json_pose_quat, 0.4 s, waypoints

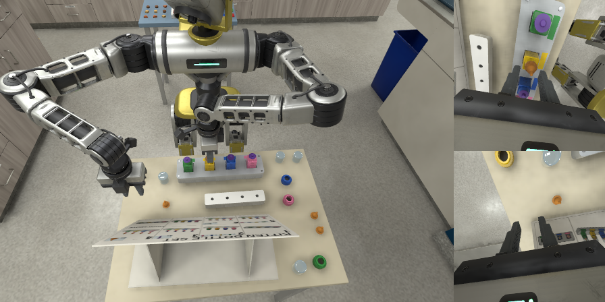R 398 -234 952, 0 0 -100, -2 100 0, 34. L 274 -3 954, 0 0 -100, -100 -2 0, 34. Base. Camera 747 8 1614, -59 6 -81, 7 100 2
{"right": {"position": [0.398, -0.234, 0.952], "rotation": [0.000, -0.010, 1.000, -0.001], "gripper": 0.034}, "left": {"position": [0.274, -0.003, 0.954], "rotation": [0.000, 0.715, -0.699, 0.000], "gripper": 0.034}, "base": [0.000, 0.000, 0.000]}

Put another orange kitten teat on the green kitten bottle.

{"right": {"position": [0.397, -0.160, 0.900], "rotation": [0.001, -0.010, 1.000, 0.000]}, "left": {"position": [0.331, 0.099, 0.945], "rotation": [0.001, 0.715, -0.699, 0.000]}}
